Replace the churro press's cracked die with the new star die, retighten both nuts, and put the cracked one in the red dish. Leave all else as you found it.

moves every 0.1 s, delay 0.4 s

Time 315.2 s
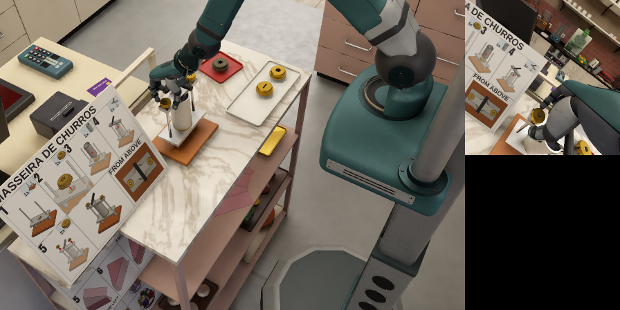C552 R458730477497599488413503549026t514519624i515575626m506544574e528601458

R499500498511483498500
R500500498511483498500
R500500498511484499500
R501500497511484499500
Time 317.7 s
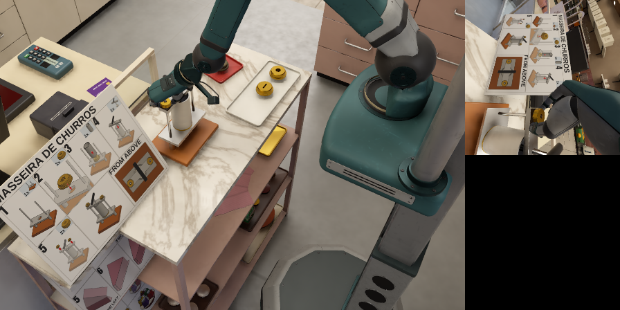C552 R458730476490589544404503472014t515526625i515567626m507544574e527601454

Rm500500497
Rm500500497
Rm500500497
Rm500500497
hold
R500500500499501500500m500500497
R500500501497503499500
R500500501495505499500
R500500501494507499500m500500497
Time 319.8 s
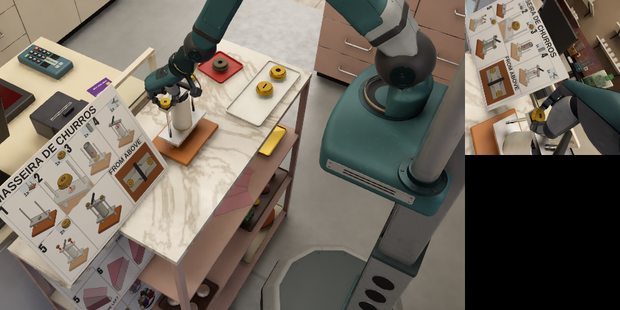C552 R458730477505599516400503509012t514528624i515565626m507544563e528601456

R502500502491515504500t503508498
R502500502491515504500
R502500502492514504500
R501500502493512504500
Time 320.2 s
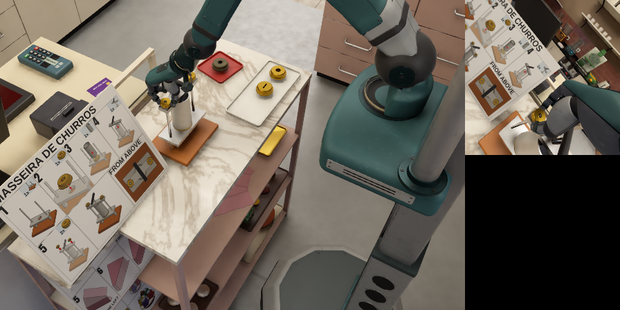C552 R458730477503600500405503532012t514527624i515565626m507544563e528601457

R501500502494511504500
R501500501495509504500
R501500501496507503500
hold
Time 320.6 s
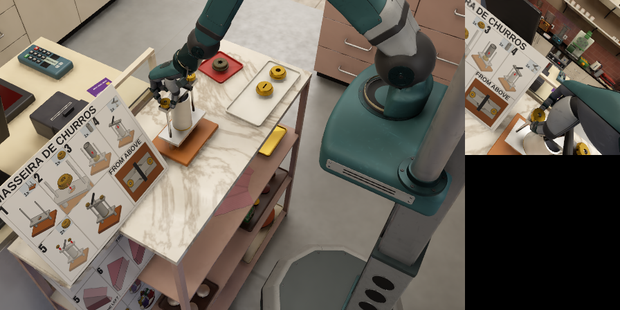C552 R458730477496599487414504551013t515527624i515565625m507545562e528601458

hold
Rt501507498i501493498
Rt500503500i500497500
Rt500499500i500501500
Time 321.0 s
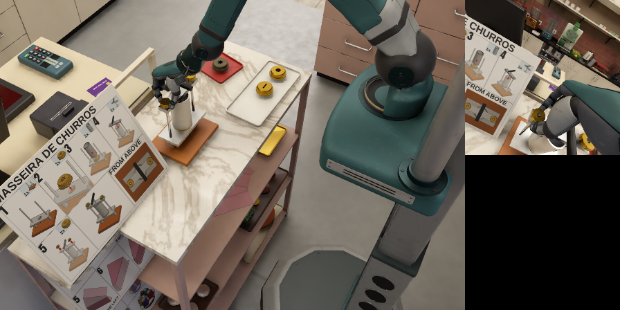C552 R458730478489597481421503561013t515527624i515565625m507545562e528601458

Rt500497500i500503500
Rt500495500i500505500
Rt500492500i500509500m500499505
Rt500495500i500507500m500499506
Rm499501507
Rm499500506
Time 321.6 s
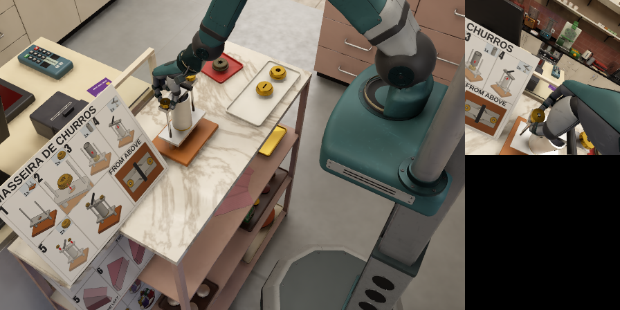C552 R458730478489597480421503562017t515524625i515567625m507545562e529601458

Rt501500500m500500505
Rm500499504
R500500500501497499500m500500502
R499500499503494497500t500501500m500500502
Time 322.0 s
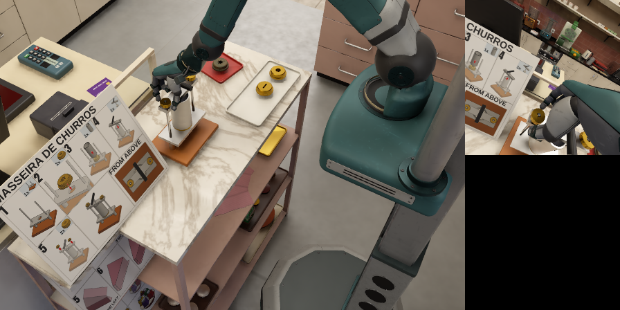C552 R458730478489597480421503562026t514519625i515574625m506545569e529601458

R499499499505491497500m500500501
R499499499506490496500
R499499498507488496500
R499500498508487496500
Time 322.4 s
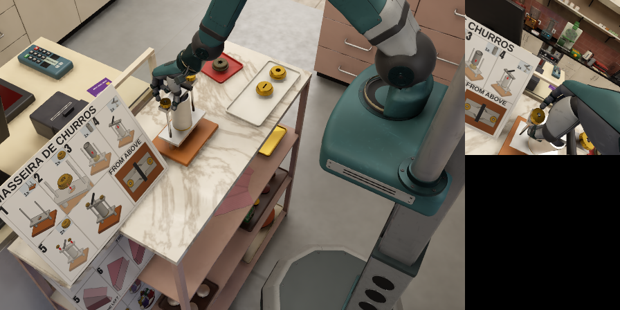C552 R458730478490598481420504560026t515519625i515575625m506544573e529601458

R499500498509486496500
R499500498509485496500
R499500498510484496500
R499500498510483497500
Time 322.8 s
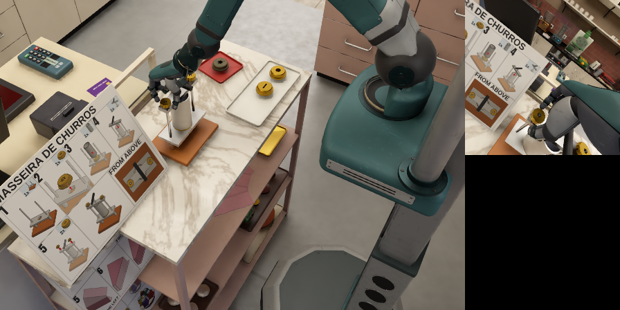C552 R458729477498599489412503547025t515519625i515575625m506544574e528601458

R500500497511483498500
R500500497511483498500
R500500497511484498500
R501500498511485499500
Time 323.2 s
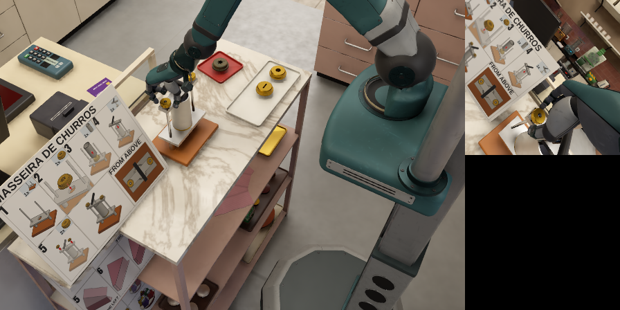C552 R458730477504600503404503527025t515519625i515575625m506544574e528601457

R501500498510486500500
R501500498510486501500
R501501498510487501500
R501501498509489501500
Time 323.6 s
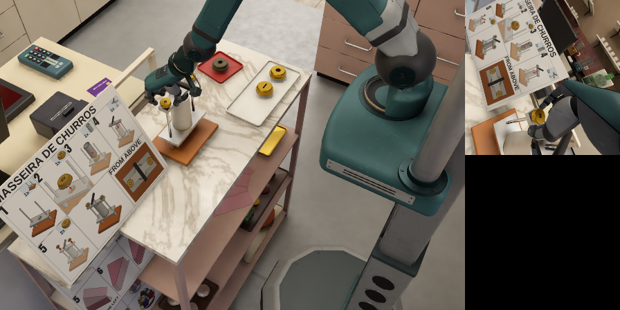C552 R458730477504598519400504504025t515519625i515575625m506544574e528600456

R501501499508490501500
R501500499508491502500
R501501499507492502500
R501501499506494501500
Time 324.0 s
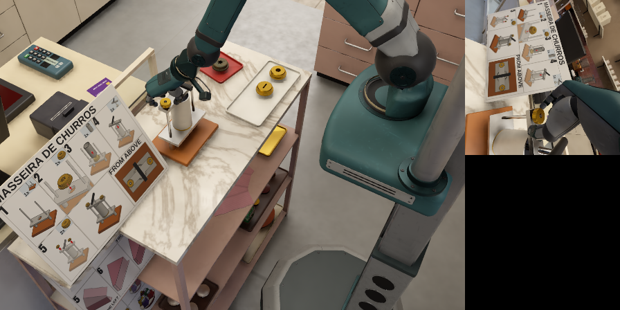C552 R458730477498594534401503486025t515519625i515575625m506544574e528600455

R500500499
R500500500501499500500
hold
R500500500t500505500i500495500
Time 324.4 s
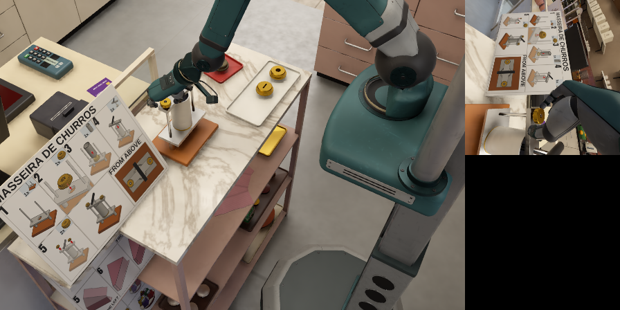C552 R458730477491590543403503474025t515519625i515575625m506544574e527601454

hold
Rt500505500i500495500
Rt500505500i500494500
Rt500504500i500494500
Rt500504500i500494500
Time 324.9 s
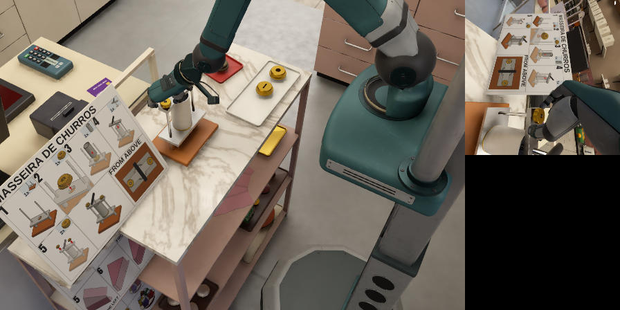C552 R458730477491589544404504472022t515522625i515573625m506544574e527601454

Rt500499500
Rt500507498i501492498m500500499
Rt501514496i502486496m500500497
Rt501521494i503480493
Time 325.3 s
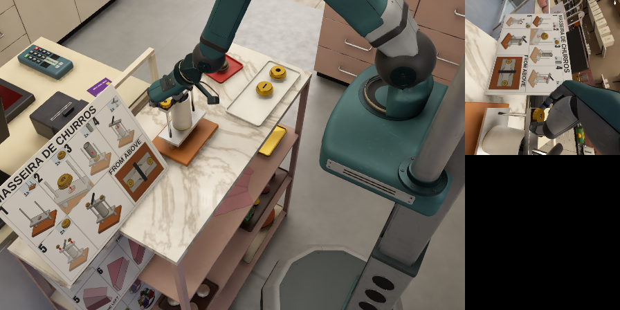C552 R458730476491589544404504472014t515526625i515567626m506544574e527601454

Rm500500497
Rt501520494i503480493m500500497
Rm500500497
Rm500500497
hold
Rm500500497
R500500500498502500500
R499499500496504499500
R499499501494506499500m500500497
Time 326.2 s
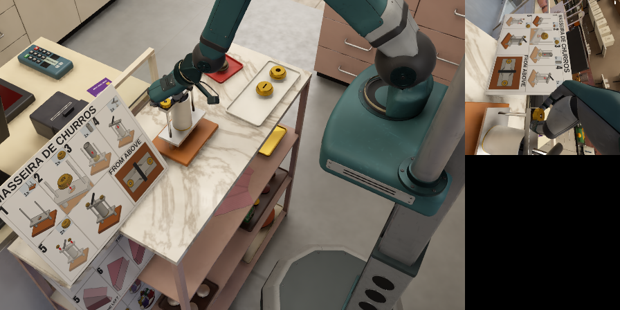C552 R458730477491589544404504472011t516528624i515566626m506544568e527601454

R499499501493508499500t501514496i503485495
R500499502492509499500t500509498i501491498m500501498
R500499502492510498500m500501499
R500499502491512499500t501509498i501491498
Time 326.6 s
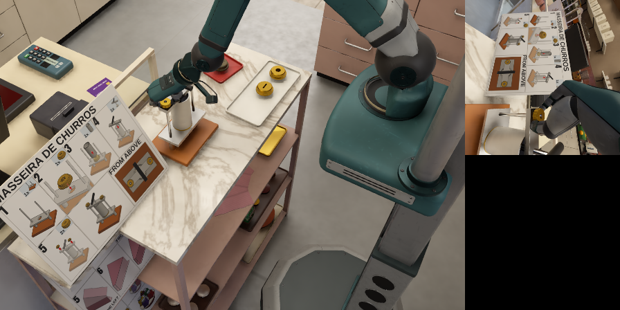C552 R458730477493591541403504476011t515528624i515565625m507544565e527601454

R499499502490513499500
R499499503489514500500
R500499503489515500500
R500499503489516501500
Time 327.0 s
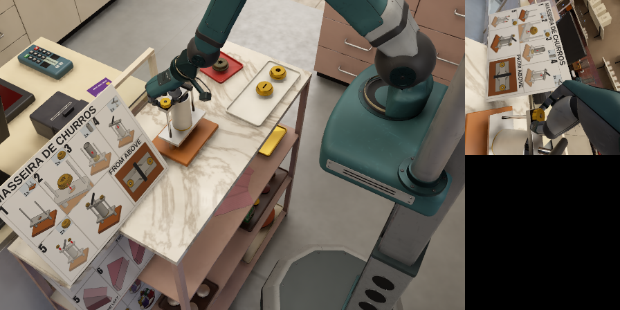C552 R458730477500595531401504489013t515528624i515566626m507545563e527600455

R500499503489516501500
R500500503489517502500
R500500503489517503500
R501500503490517503500
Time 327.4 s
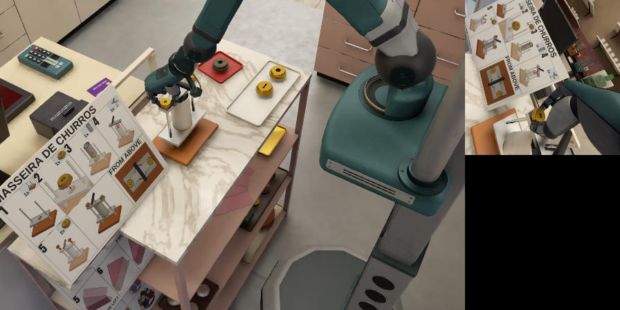C552 R458729477505599516400503509013t514527624i515566626m507545563e528600456

R501500503490516504500
R501501502491515504500
R501501502492514504500
R501501502493513504500t503510498
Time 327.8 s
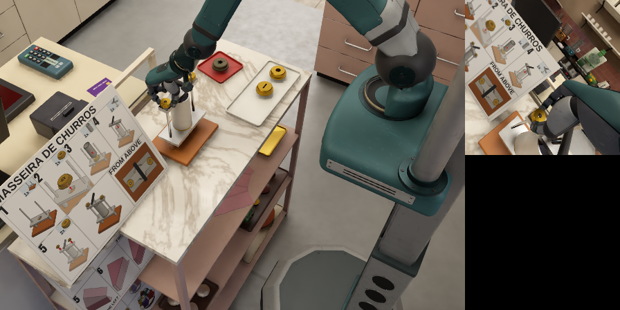C552 R458729477503600500405503532013t514527624i515565625m507545563e528601457

R501501502493512504500
R501501502494510504500t503511497i501490497
R501501501495508503500t504513497i502488497
R501501501497505502500t504515496i502487496
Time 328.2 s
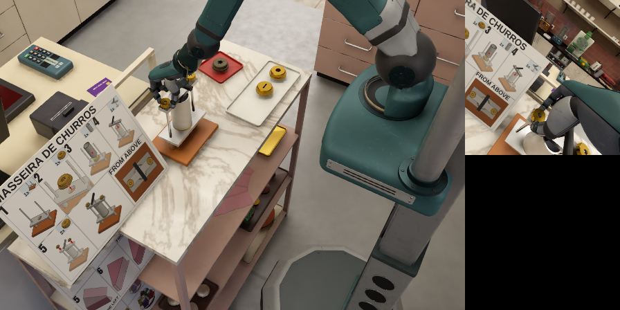C552 R458730477496599487414503550013t514527624i515565625m507545563e528601458

Rt503510498i501492498
R500500500t503512497i501490497
Rt502511498i501491498
Rt502508498i501493498
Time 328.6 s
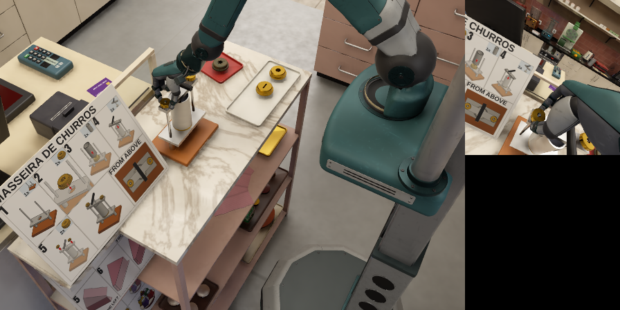C552 R458730477489597480421504561013t515527624i515565625m507545563e528601458

Rt501503499i501497499
Rt500499500i500501500
Rt500497500i500503500
Rt500495500i500505500
Rt500492500i500509500m500499505
Rt500494500i500507500m500498507
Rt500497500i500504500m500499508
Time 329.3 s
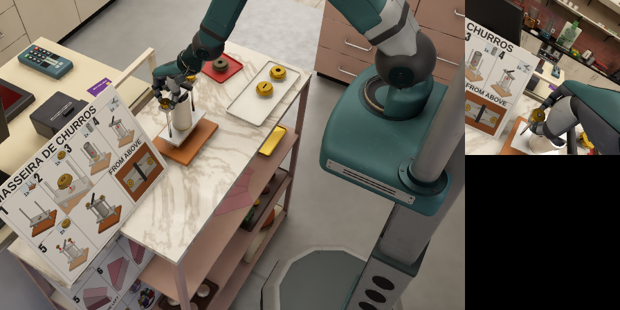C552 R458730477489597480421504562015t515526624i515566625m507545563e528601458

Rm500500506
R500500500502497499500m500500505
R499500500504494498500
R499499499505491496500
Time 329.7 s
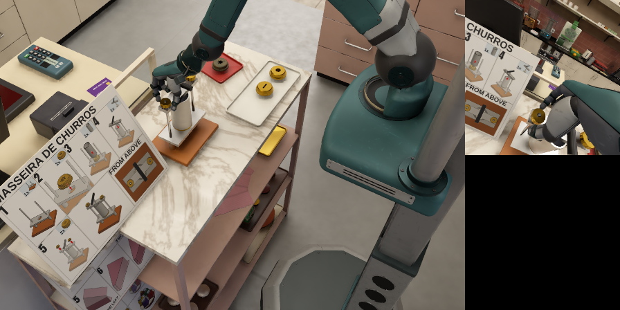C552 R458730477489597480421504562025t515519624i515574625m507543568e528601458

R499499499506490496500
R499499499507488496500
R499500499508487496500
R499500498508486496500
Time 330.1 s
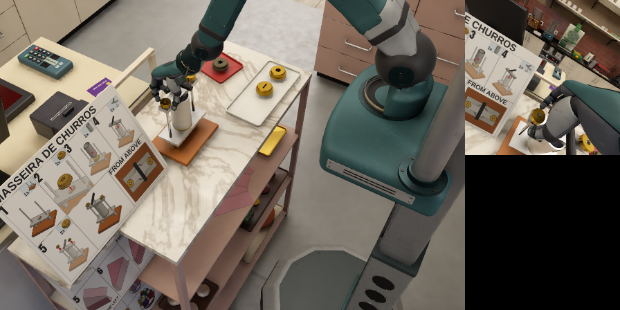C552 R458730478492598483418503557025t515519624i515575625m507543574e528601458

R499500498509485496500
R499500498510484496500
R499500498510483497500
R500500497511483497500
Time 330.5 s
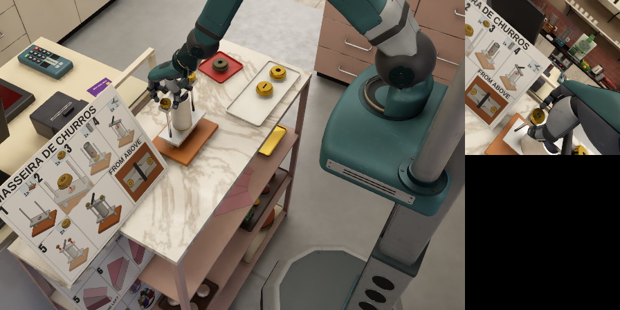C552 R458730478500600492410503543025t515519624i515575625m507543574e528601458

R500500497511483498500
R501500497511484499500
R501500497511485500500
R501500498510485500500
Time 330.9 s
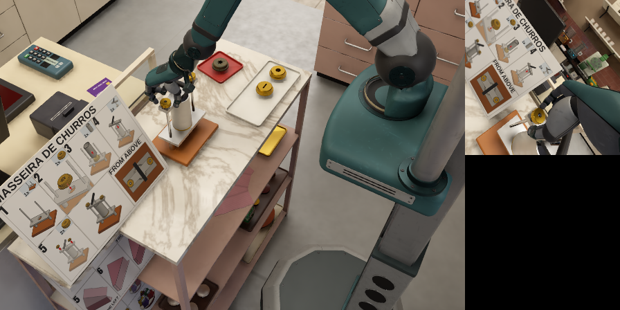C552 R458730477505600507402503522025t515519624i515575625m507543574e528601457

R500500498510486500500
R500500498510487501500
R501501498509489501500
R501501499508490501500
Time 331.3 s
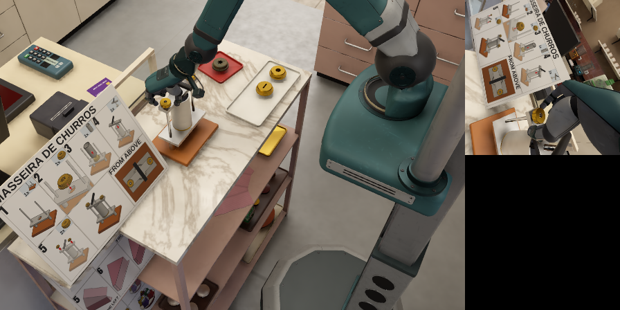C552 R458730477503597523400503499025t515519624i515575625m507543574e528600455

R501501499508491501500
R501501499507492502500
R501501499506494502500
R501500499
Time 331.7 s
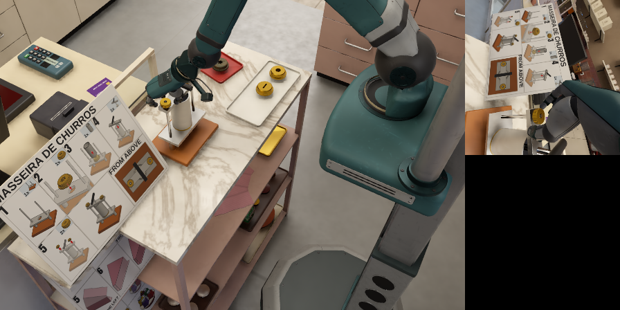C552 R458730477497593536402504482025t515519624i515575625m507543574e527600454

R500500499501499500500
R500500500
Rt500505500i500495500
hold
